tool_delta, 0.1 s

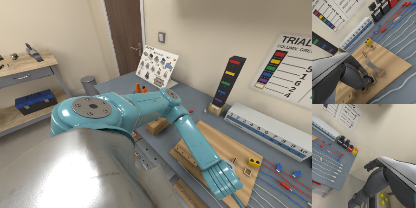R 501 178 -319, 0 100 0, 87 0 49, 96, tips 15 -12 123, 21 106 124, 4 106 125. L 245 526 170, 0 100 0, -71 0 -71, 2, tips 15 -33 124, 16 -57 126, 7 -43 74. Base. Head 61 40. Camera 583, 0 65 76, 100 0 0

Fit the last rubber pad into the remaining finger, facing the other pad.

Rt500500500 L500500500500500500498t501490497i502510496m500500497
